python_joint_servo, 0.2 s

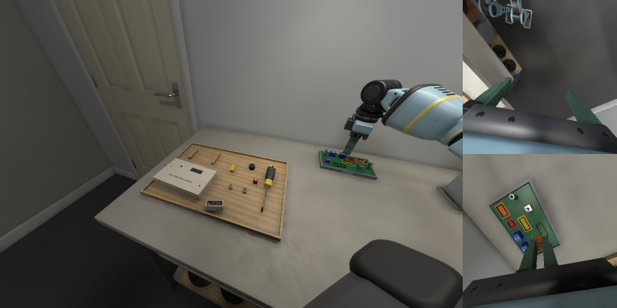R joints 123 79 -82 70 88 -100 -38, 463 -646 90, 0 2 -100, -49 87 2, 13. L joints 141 74 -77 124 114 -113 55, 362 353 209, 0 0 -100, 0 100 0, 110. Torso joints 354. Base. Head -25 36. Camera 211 -37 421, 73 -34 -59, -42 -91 0
right.servo_j([2.154, 1.371, -1.424, 1.217, 1.533, -1.753, -0.668])
right.gripper.move(0.013)
left.servo_j([2.469, 1.298, -1.343, 2.158, 1.998, -1.980, 0.961])
left.gripper.move(0.110)
torso.move(0.354)
base.move(0.000, 0.000, 0.000)
head.move(-0.437, 0.628)

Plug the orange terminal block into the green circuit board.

right.servo_j([2.169, 1.344, -1.429, 0.971, 1.478, -1.743, -1.041])
right.gripper.move(0.000)
left.servo_j([2.466, 1.299, -1.345, 2.159, 1.995, -1.977, 0.960])
torso.move(0.355)
